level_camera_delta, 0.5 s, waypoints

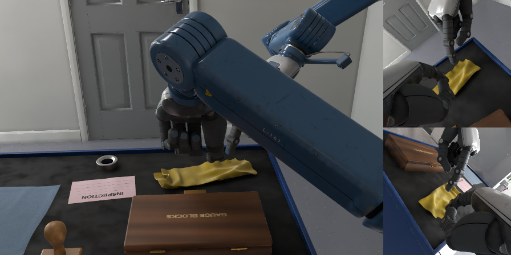R 140 431 834, -13 99 -7, -86 -14 -49, 0, tips 46 111 134, 41 155 173, 7 57 91, -14 53 83, -31 54 77. L 15 397 630, 2 99 -11, 5 -11 -99, 0, tips 47 -111 134, 41 -155 172, 8 -57 90, -14 -54 83, -31 -53 77. Camera 453, -1 43 90, 100 2 0

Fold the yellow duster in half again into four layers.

R489492503500500500500t500500500i500502500m500500500r500500500l500500500 L427510505500500501500t500500500i500500500m500500500r501500500l500500500
